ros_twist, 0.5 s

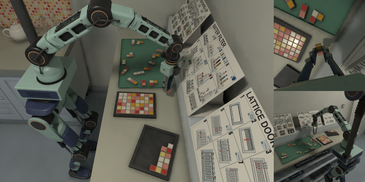R 640 52 85, 0 0 -100, 72 70 0, 24. Base. Camera 515 -697 835, -4 69 -73, 100 7 1

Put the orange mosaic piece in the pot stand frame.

twist: {linear: {x: 0.009, y: -0.182, z: -0.003}, angular: {x: 0.00, y: 0.00, z: -0.67}}
gripper: {position: 0.019}
cmd_vel: {linear: {x: 0.000, y: 0.000}, angular: {z: 0.000}}
